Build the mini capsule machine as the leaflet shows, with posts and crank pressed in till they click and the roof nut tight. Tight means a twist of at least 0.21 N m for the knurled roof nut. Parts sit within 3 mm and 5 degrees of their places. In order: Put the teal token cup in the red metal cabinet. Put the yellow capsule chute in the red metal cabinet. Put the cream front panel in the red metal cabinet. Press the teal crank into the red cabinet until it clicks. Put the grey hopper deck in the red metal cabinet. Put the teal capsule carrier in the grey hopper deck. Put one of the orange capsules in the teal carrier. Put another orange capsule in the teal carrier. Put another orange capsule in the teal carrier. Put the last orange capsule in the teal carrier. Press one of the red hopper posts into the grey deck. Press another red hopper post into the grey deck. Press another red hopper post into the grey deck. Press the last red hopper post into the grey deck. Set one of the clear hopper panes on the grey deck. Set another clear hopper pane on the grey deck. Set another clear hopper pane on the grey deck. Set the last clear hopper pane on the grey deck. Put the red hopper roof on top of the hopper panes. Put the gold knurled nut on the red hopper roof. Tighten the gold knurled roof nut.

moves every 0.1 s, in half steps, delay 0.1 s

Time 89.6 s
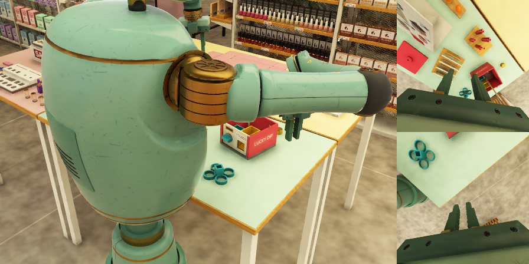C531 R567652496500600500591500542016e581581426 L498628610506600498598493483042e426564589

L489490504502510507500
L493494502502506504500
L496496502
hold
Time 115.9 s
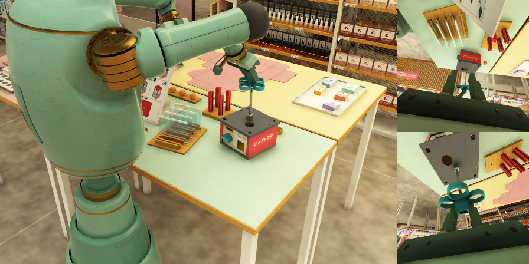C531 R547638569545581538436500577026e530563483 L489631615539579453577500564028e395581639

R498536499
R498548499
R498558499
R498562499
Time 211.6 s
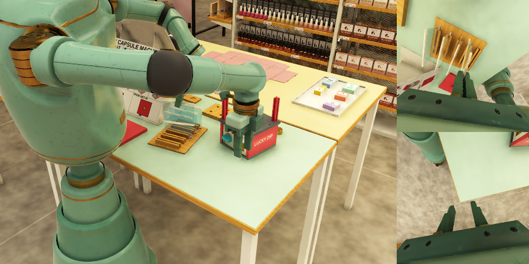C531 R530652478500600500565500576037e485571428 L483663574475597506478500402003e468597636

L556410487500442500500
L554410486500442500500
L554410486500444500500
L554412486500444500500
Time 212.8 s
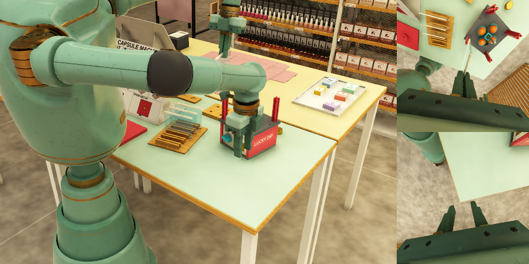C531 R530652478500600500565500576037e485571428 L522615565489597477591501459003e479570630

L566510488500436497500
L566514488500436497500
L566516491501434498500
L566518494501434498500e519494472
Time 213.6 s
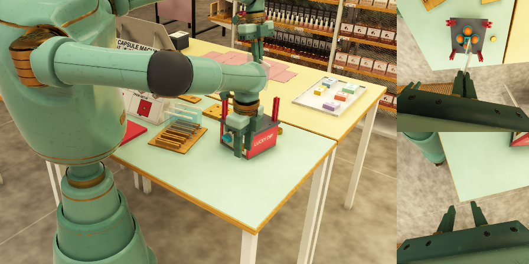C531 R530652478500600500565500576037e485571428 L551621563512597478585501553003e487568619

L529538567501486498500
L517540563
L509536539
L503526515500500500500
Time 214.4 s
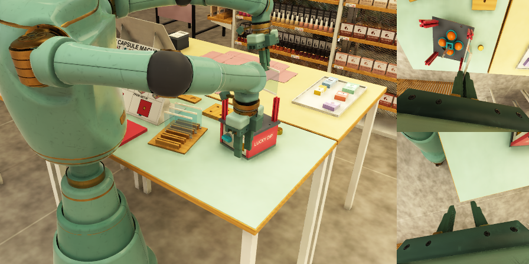C531 R530652478500600500565500576037e485571428 L559633578515597480577501564003e486575621

hold
hold
L498506499498500499500
L498512499498500496500
L500514500
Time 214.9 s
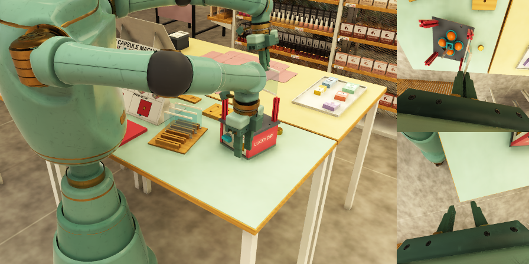C531 R530652478500600500565500576037e485571428 L559633578515597480577501564003e486575621

L499512502
hold
hold
L500498500
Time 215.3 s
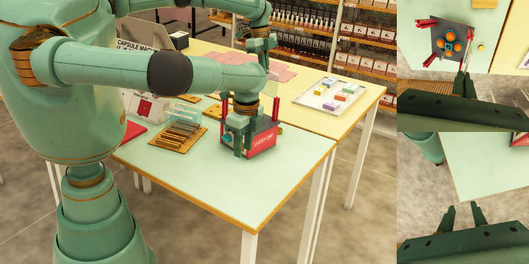C531 R530652478500600500565500576037e485571428 L559636578517596479577500564003e485577622

hold
L500502500
L500516500
L497532500
L498548499
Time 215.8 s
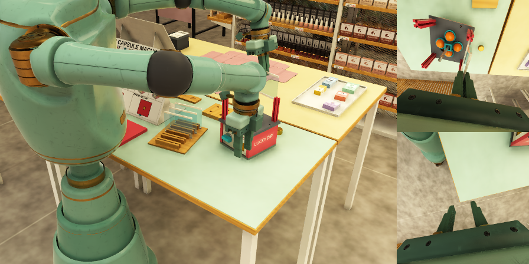C531 R530652478500600500565500576037e485571428 L559638578517596479577500564003e486577621

L498560499e504522493
L498564499
L497560500
L497546500
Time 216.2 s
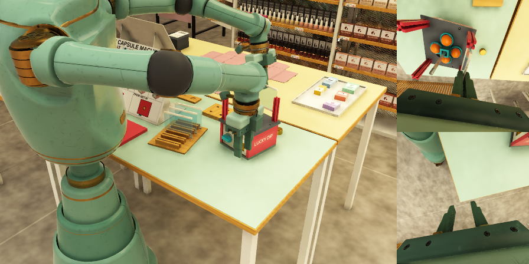C531 R530652478500600500565500576037e485571428 L559652578517596480577500564003e486583620

L499528502502498501500
L500518500
L498514499
L500508500
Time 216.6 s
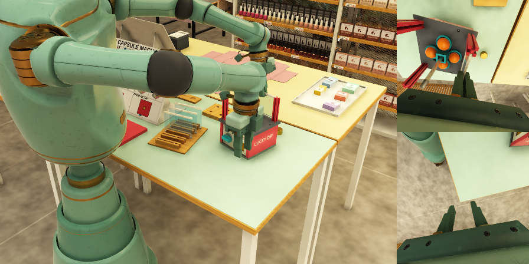C531 R530652478500600500565500576037e485571428 L559658578516597480577500564003e487587618

hold
hold
L499508502500500500521
hold
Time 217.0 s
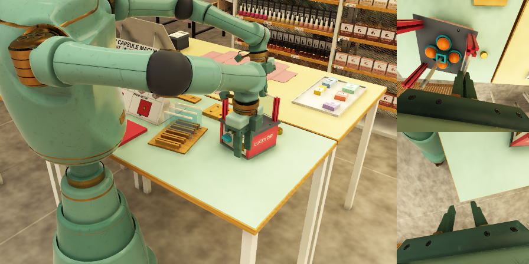C531 R530652478500600500565500576037e485571428 L559658578516597480577500564008e487587618

hold
L498496499
L497494500
L496482505
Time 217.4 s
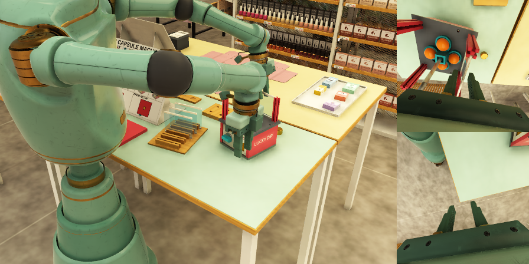C531 R530652478500600500565500576037e485571428 L559659578516597480577500564024e487587618

L493466508
L488452508
L478448510503498503500
L451460511511490509500
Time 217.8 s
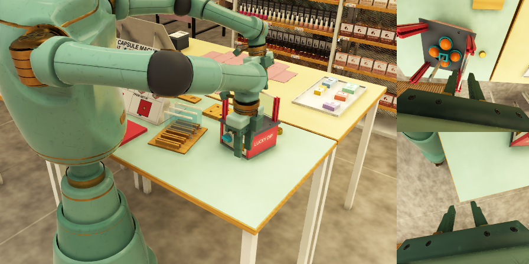C531 R530652478500600500565500576037e485571428 L557651580517597480576500564024e485584621

L423476510517482517500
L401490507519478521500e485464524
L390502505520478523500e485468521
L388516504519480521500e483478520
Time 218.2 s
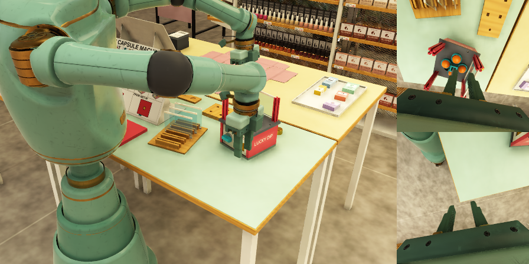C531 R530652478500600500565500576037e485572428 L540647581507600494567500574024e481577627

L391526504514482520500
L394534504513484519500
L395540502511486518500
L397544501510486516500
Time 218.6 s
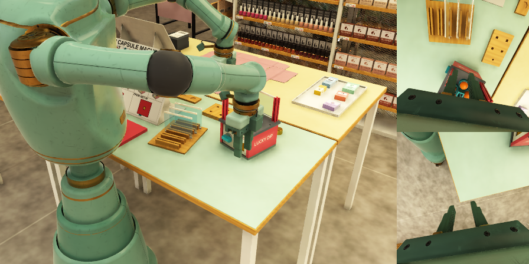C531 R530652478500600500565500576037e485571428 L517652582494600504557500582024e477574632

L398548499508488515500
L398546499508488515500
L401544499507488514500
L412546501505490512500
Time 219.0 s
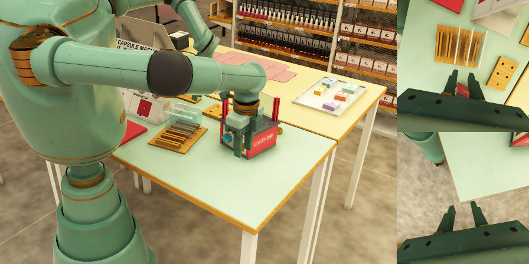C531 R530652478500600500565500576037e485571428 L496662582484598510549500587024e475577634

L428546501504492511500
L455538501502496507500
L480526501
L493516502
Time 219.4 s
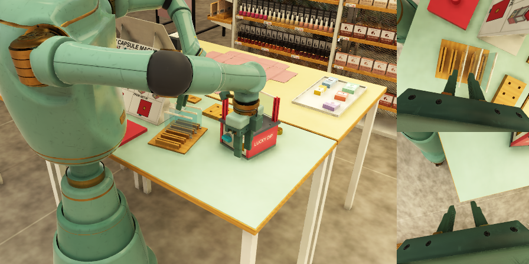C531 R530652478500600500565500576037e485571428 L483671582477597511545500589024e474582635

L497508500
L497502500
hold
hold
hold
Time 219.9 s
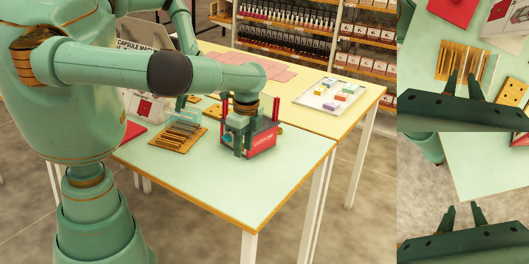C531 R530652478500600500565500576037e485571428 L482673582477597511545501589024e473584635

L497512503
L493524508
L491536508502500501500
L489540506
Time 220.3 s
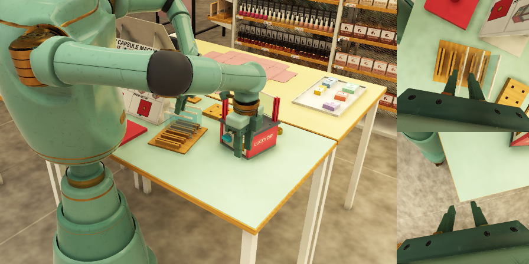C531 R530652478500600500565500576037e485571428 L481677583477597511545500589024e473585635

L490534505
L493524502
L494512500
hold
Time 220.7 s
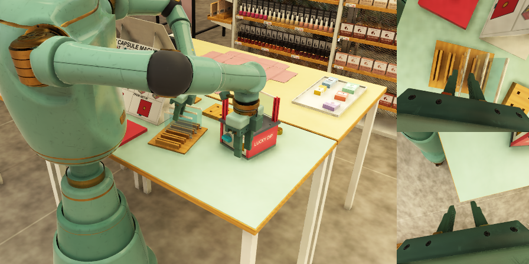C531 R530652478500600500565500576037e485571428 L480684584476596512545500589024e473590634

hold
L500498500500500500476
hold
L500500500
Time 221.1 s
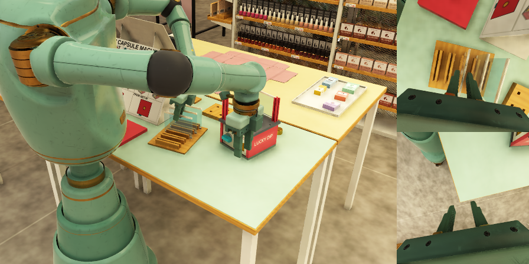C531 R530652478500600500565500576037e485571428 L480684584476596512545500589004e473590634

hold
L500498500
L500492500
L498482499
L498470499
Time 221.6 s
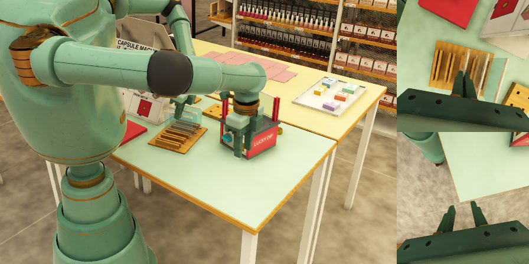C531 R530652478500600500565500576037e485571428 L480683584476596512545500589003e473589634

L498462499
L500466500
L500476500500500500500
L500488500
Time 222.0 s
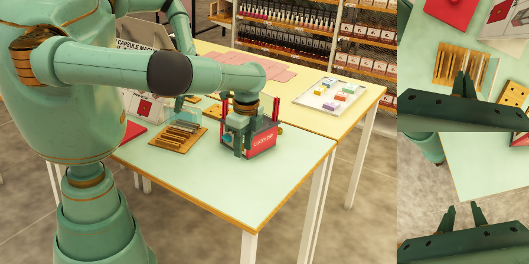C531 R530652478500600500565500576037e485571428 L480676584477597512545500589003e472586636

hold
hold
hold
L503482500500496500500
L511462499500492500500
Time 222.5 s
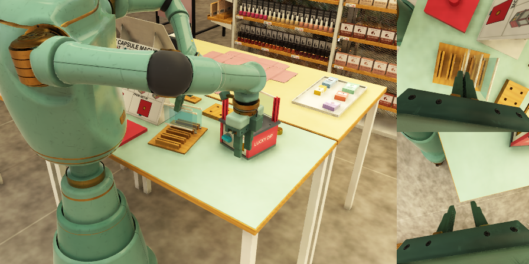C531 R530652478500600500565500576037e485571428 L480675584477597511545500589003e472585636

L523434498500486500500
L531412498500480500500
L537402497500478500500
L542402497502474501500
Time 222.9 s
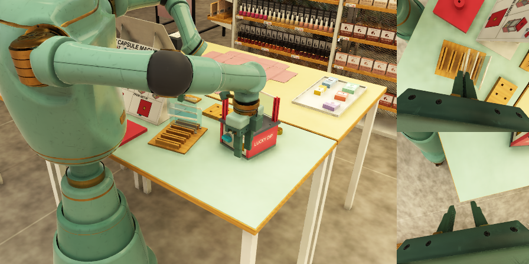C531 R530652478500600500565500576037e485571428 L484661584476597509536500593003e470578638

L554408496502468501500e504446495
L563420494500462500500e509452487
L569442493500456500500
L569464493500456500500
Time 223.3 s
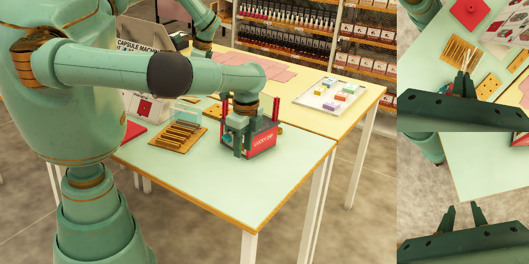C531 R530652478500600500565500576037e485572427 L496642583475597503513500599003e470567638

L558484494500464500500
L549494495500472500500
L561496494501466498500
L579490494501454498500
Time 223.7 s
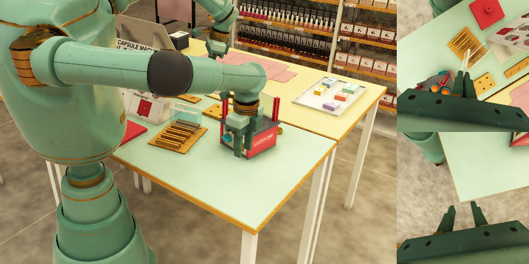C531 R530652478500600500565500576037e485571428 L509637582474596496485500599003e475564633

L580480495498452499500
L572474496498456499500
L554474496500466497500
L538478496501476498500
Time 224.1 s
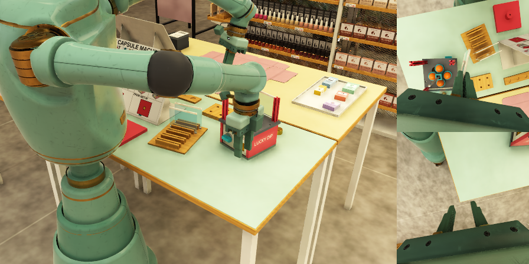C531 R530652478500600500565500576037e485571428 L525634580476596487453500588003e480563627

L537482497501478498500
L537488497500478500500
L525502498498486499500e509512492
L510514498e503522500
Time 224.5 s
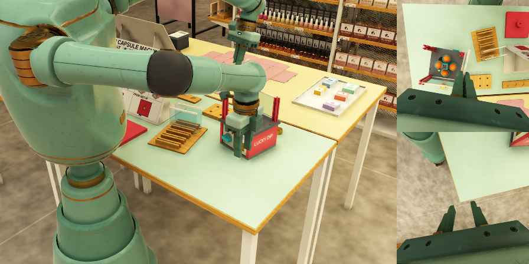C531 R530652478500600500565500576037e485571428 L534630580479596484438500579003e483562622

L502512501501498498500
L499506502
hold
hold
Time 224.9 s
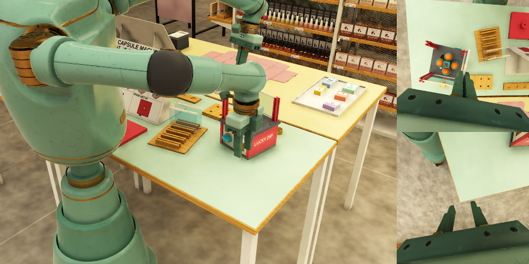C531 R530652478500600500565500576037e485571428 L536633580480597483436500577003e484565622

hold
L500504503
L500508503
L499510502
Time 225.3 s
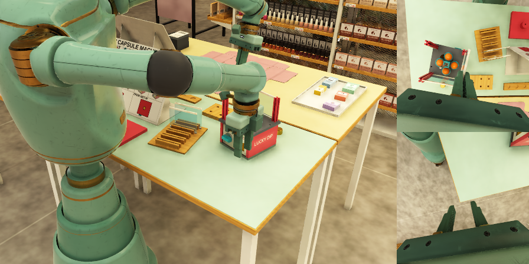C531 R530652478500600500565500576037e485571428 L536634580480597483436500577003e484565622

L499510502
L499508502
L500508500
L500504500
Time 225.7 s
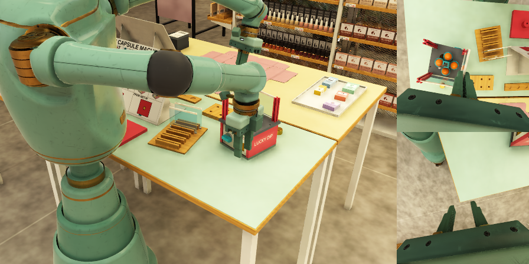C531 R530652478500600500565500576037e485571428 L536636580480597483436500577003e484566622

hold
hold
L497514500
L498534499
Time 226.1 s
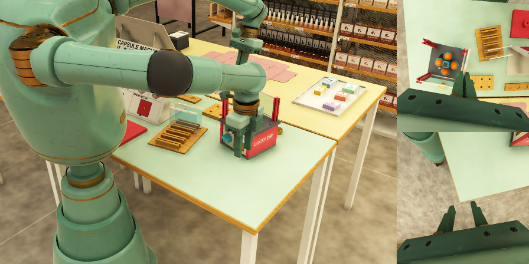C531 R530652478500600500565500576037e485571428 L536636580480597483436500577003e484567622

L500552500
L499560502
L499562502
L500558500
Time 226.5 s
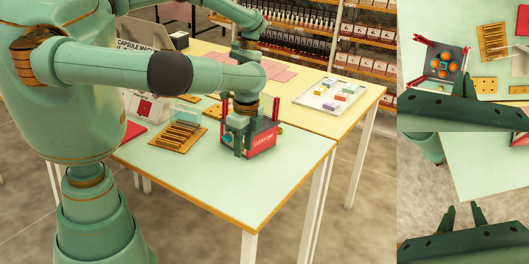C531 R530652478500600500565500576037e485571428 L536648580480597483436500577003e485572621

L500542500
L498528499
L498518499
L499514502
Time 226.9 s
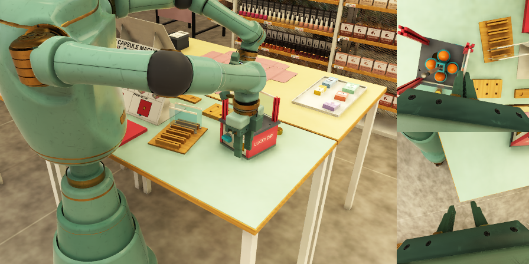C531 R530652478500600500565500576037e485571428 L536657580480597483436500577003e486578620

hold
hold
L497504500500500500521
hold
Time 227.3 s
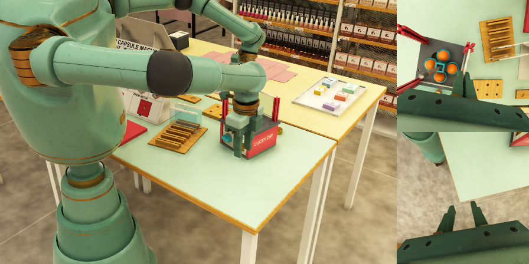C531 R530652478500600500565500576037e485571428 L536658580480597483436500577003e487579620

hold
L500498500
L500496500
L503482503
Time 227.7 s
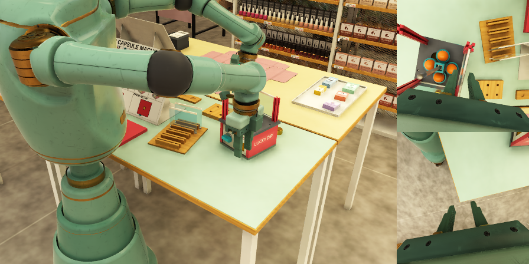C531 R530652478500600500565500576037e485571428 L536659580480597483436500577024e486579620

L505468504
L505456507500502500500
L501452508501506498500
L478462513503518497500
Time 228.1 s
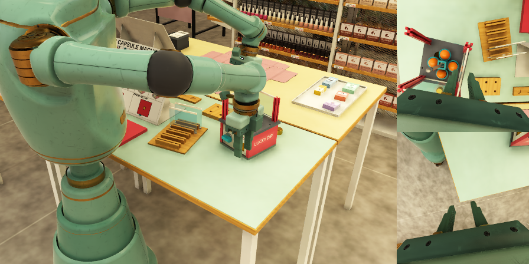C531 R530652478500600500565500576037e485571428 L537651581480597483437501578024e486576620

L449478517505534494500e473474537
L422492520505548491500e456478554
L404500520505558488500
L399512519505560488500
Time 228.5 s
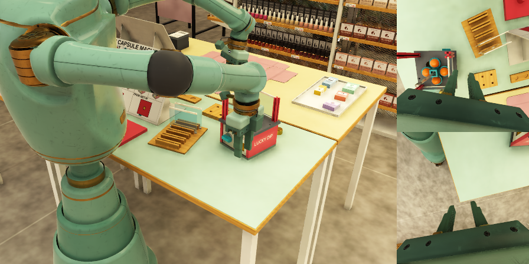C531 R530652478500600500565500576037e485571428 L525647585483598492461501592024e480571628

L399524519503560487500
L406538517502558489500
L410548515501556490500
L413554515498554490500
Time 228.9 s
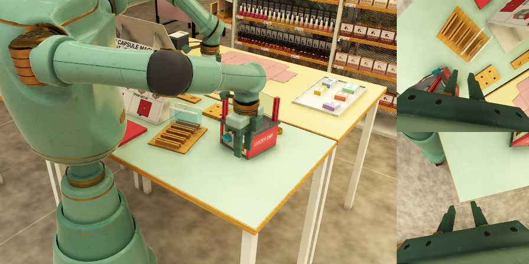C531 R530652478500600500565500576037e485571428 L504654589491600500505500600024e467573641

L417558513498550490500
L430560511498542490500
L445558508498534493500
L469544505498520496500
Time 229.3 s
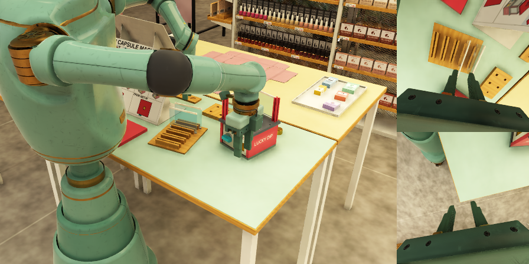C531 R530652478500600500565500576037e485571428 L488667592499600500539500592024e456580647

L487528502
L497516500
L500508500
hold
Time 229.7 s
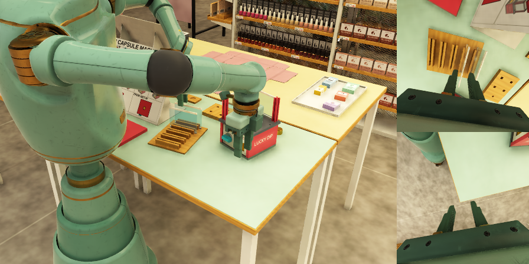C531 R530652478500600500565500576037e485571428 L485673592500600500544500590024e455583648

hold
hold
L500512500500502500500
L499526502
L499538502
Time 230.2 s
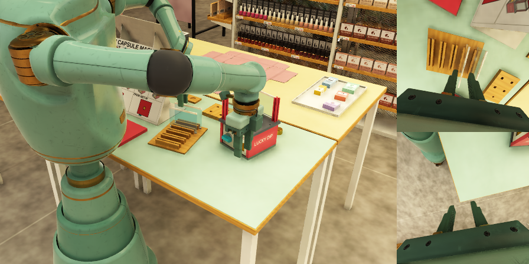C531 R530652478500600500565500576037e485571428 L485674592500600500545500590024e455584648

L497542500499502502500
L499536502
L499526502e510508495
L497514500e508502497
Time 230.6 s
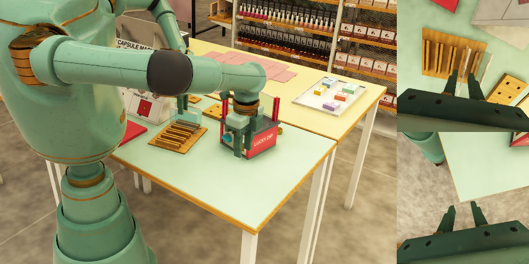C531 R530652478500600500565500576037e485571428 L485682593499600500546501589024e458587646

hold
hold
L500498500500500500476
hold
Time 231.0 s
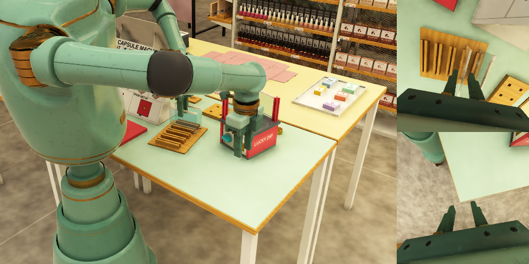C531 R530652478500600500565500576037e485571428 L485684593499600499546501589024e459587645

hold
hold
hold
L498492499
L498482499
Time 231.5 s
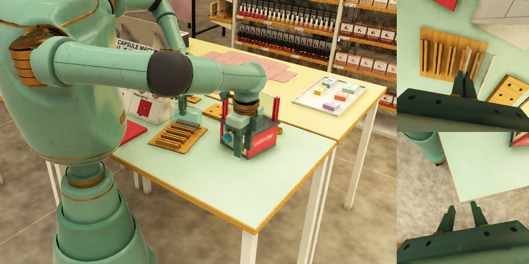C531 R530652478500600500565500576037e485571428 L485684593499600499546501589003e459587645

L500468500
L500460500
L498466499
L498478499
